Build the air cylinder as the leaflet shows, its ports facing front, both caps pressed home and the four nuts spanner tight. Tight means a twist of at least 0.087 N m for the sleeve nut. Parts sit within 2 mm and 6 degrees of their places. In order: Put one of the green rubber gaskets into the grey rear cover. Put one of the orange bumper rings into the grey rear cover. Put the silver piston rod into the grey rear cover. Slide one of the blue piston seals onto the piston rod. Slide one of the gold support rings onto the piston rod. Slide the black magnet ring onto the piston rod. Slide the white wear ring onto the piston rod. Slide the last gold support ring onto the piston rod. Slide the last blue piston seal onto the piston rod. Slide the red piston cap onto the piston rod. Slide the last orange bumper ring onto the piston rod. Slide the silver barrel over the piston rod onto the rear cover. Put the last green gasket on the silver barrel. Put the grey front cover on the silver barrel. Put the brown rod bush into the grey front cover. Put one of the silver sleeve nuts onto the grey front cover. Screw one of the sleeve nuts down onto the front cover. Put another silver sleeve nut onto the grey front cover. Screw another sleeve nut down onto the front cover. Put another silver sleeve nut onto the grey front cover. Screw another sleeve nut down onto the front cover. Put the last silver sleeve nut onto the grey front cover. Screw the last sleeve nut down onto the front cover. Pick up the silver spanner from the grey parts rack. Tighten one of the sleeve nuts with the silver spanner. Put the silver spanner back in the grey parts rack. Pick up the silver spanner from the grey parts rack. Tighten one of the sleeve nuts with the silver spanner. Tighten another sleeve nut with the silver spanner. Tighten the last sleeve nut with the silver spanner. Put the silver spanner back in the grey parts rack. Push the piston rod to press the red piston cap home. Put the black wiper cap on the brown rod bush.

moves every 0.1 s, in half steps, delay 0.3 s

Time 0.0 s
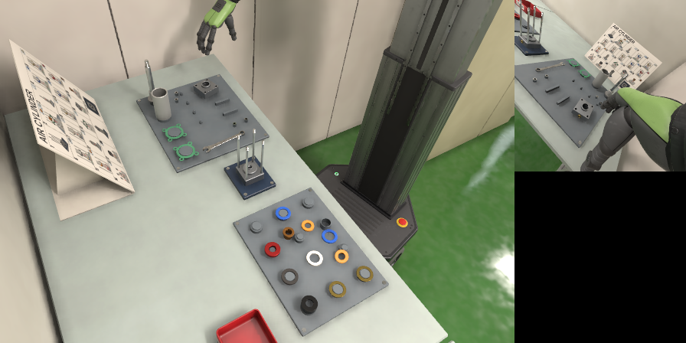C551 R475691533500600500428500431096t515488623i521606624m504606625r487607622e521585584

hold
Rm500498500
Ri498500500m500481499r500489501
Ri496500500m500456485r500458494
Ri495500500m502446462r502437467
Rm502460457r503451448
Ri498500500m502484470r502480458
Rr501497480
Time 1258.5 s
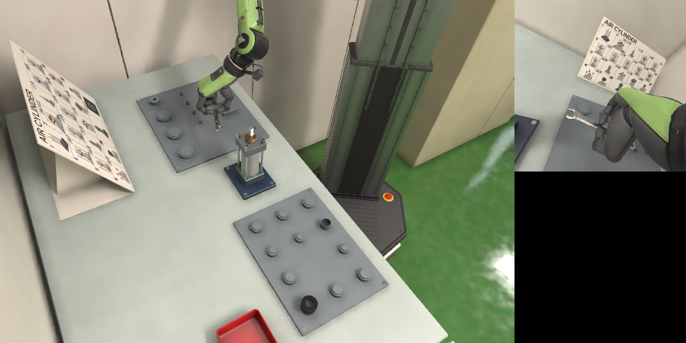C551 R476697457499600493404497472001t517534606i519556608m506544565r490542557e498601525

R520478478501476499500
R521478476501476499500
R523480475500476497500t500504497i500496499
R521480476500478497500
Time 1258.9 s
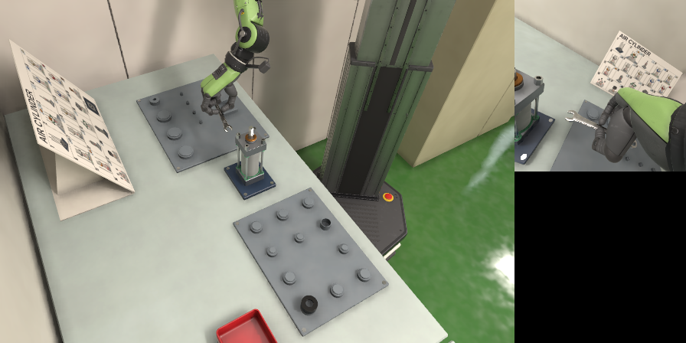C551 R479692453502600493410499456000t517534606i519556608m506544565r490542557e493594521

R521482476500480497500
R517484481501484499500
R514490488500488500500
R507494493
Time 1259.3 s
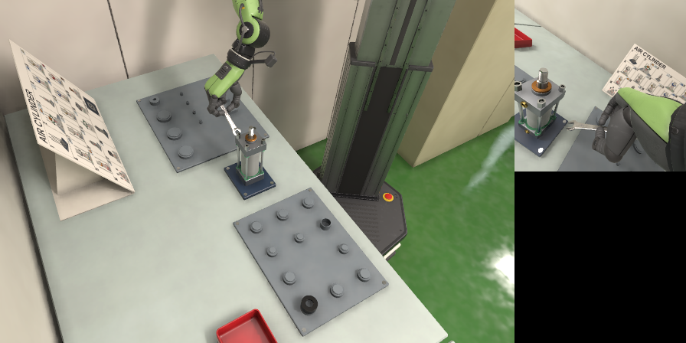C551 R484688447504600494419500442000t517535605i518556609m506544565r490542557e490588517

hold
hold
hold
R496504502
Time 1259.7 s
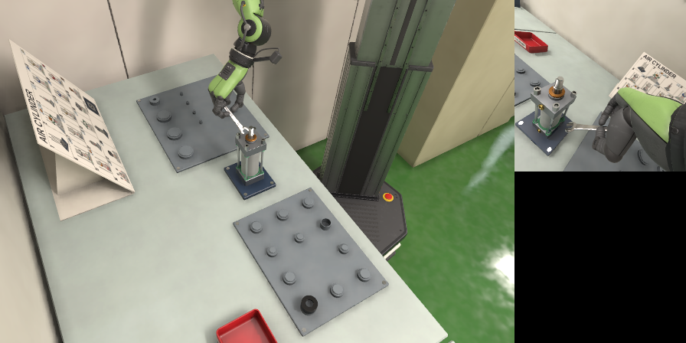C551 R486686445505600494423500436000t517535605i518556609m506544565r490542557e489587515

R490506505500502500500t499502499i501495496
R484510509500506503500
R479516511500508506500
R475520513500508506500
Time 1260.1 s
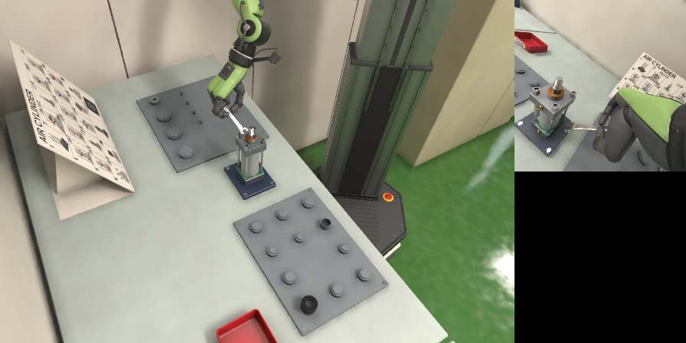C551 R485687445505600494423500437000t517535605i518556609m506544565r490542557e489587516

R477522514502508504500
R478524515502508504500
R481524515502510504500
R482526517503510503500
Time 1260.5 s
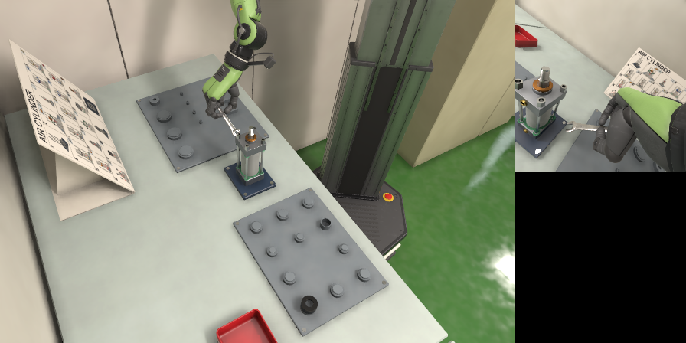C551 R480691448501600495419498441000t516535606i519556608m506544565r490542557e492593520

R484528518503508503500
R487530518501508501500
R490530518501508501500
R492530517503508500500
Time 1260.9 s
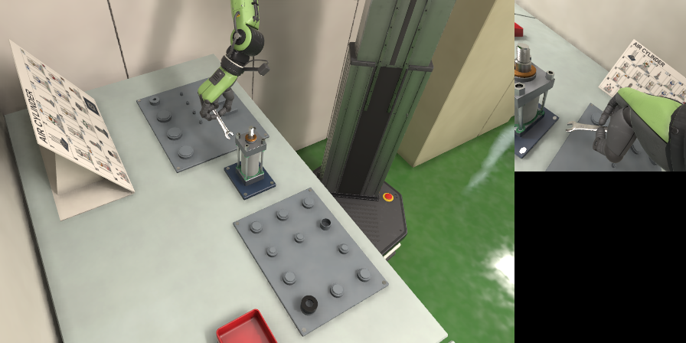C551 R476696452499600497416498446000t516535606i519556608m506544565r490542557e497601523

R497532519504508501500
R500532518504508501500
R504532517504506498500
R505528515504506498500
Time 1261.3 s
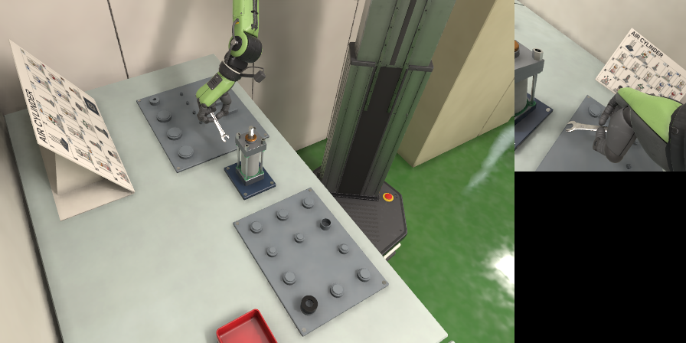C551 R475703456499600499413499452000t516535606i519556608m506544565r490542557e502608525

R505526512504506498500
R505522510
R505516507501502499500
hold
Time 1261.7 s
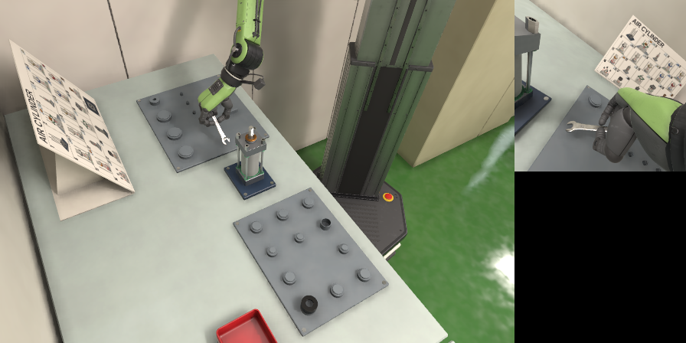C551 R475709459500600502411501455000t516535606i519556608m506544565r490542557e506612526

hold
R500500500t501503498i501496498
hold
hold
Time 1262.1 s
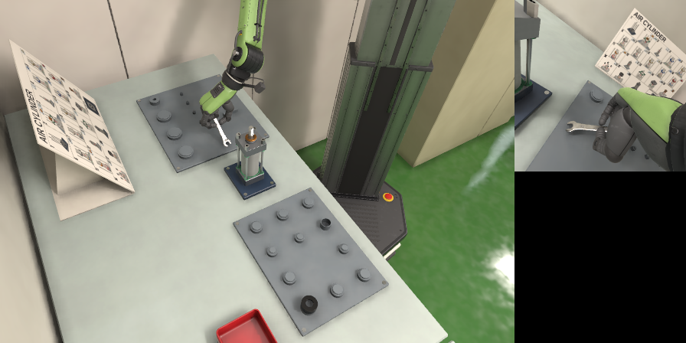C551 R476712460501600503410502456000t516535606i519556608m506544565r490542557e508616526

R499506501
R499514504500502500500
R500516506
R500514506500500500500
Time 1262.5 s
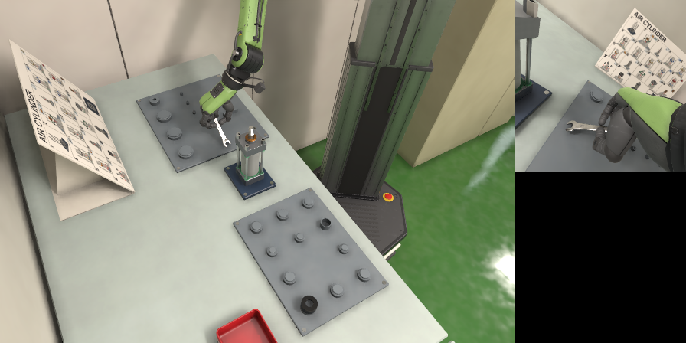C551 R476712460501600503410502456000t517535606i519556608m506544565r490542557e509616526

R499512507500500500500
R500514508499500499500
R500514508
R502516507499500499500
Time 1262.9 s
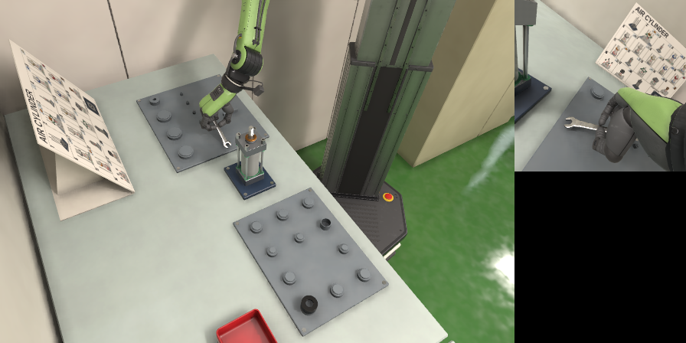C551 R476715462502600503410503457000t517535606i519555608m506544565r490542557e511618526

R502514504499500499500
R502512504
R501510501
R501508501500500500500
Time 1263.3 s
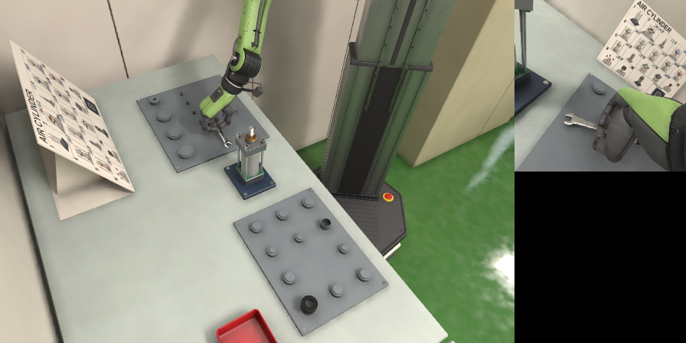C551 R476718463503600502410504457000t517535606i519555608m506544565r490542557e512619526

R501504501
hold
Rt501503500i501496499
hold
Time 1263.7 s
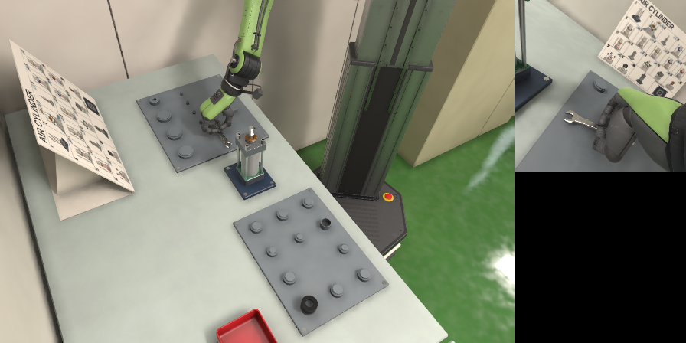C551 R476720463504600502410505457000t517536605i519554607m506544565r490542557e513621525

R500500500500500500500t500502502i500499501m500500510r500498509
Rt500497501i499508501m500500506r500499506
R500500500500496500500i499508501m500500506r500499506
R499498499499492501500i499506500m500500503
